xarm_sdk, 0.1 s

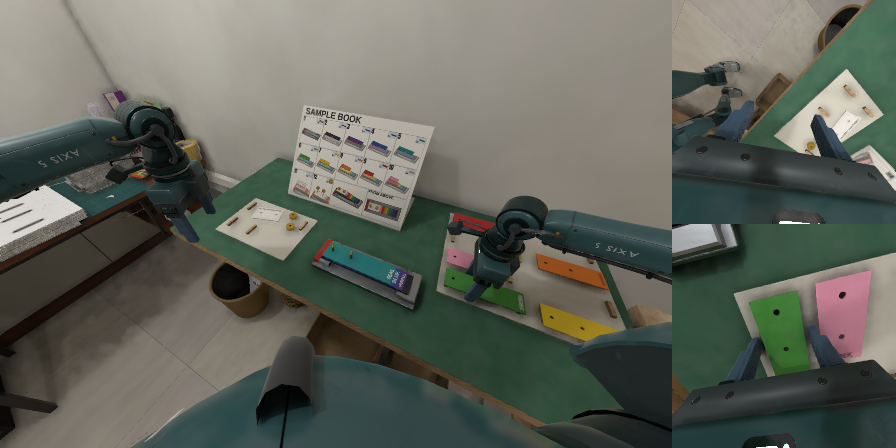R 348 -374 902, 0 0 -100, 82 -57 0, 65. L 515 224 1032, 0 0 -100, 99 -14 0, 80. Base. Camera 111 -13 1366, 72 -11 -68, -16 -99 0
right.set_servo_cartesian([347.6, -373.8, 901.7, 179.8, 0.0, 55.1])
right.set_gripper_position(501)
left.set_servo_cartesian([515.3, 223.8, 1031.5, 179.8, 0.2, 81.8])
left.set_gripper_position(619)
base.move(0.0, 0.0, 0.0)

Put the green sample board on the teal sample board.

right.set_servo_cartesian([347.7, -373.5, 900.0, 179.7, 0.0, 55.1])
base.move(0.0, 0.2, 0.0)
